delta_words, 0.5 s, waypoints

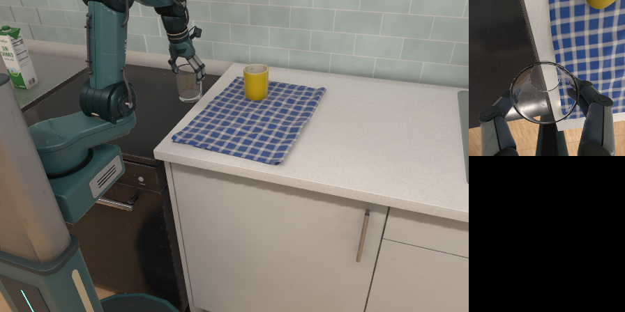R -157 517 1137, 10 98 17, 85 1 -53, 70, tips 0 -46 122, 10 38 123, -10 38 124. Camera 699, -2 58 81, 100 4 0

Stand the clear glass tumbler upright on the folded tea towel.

R right 88 down 11 near 68 cw 10 close 15t500517500i500484499m500484499
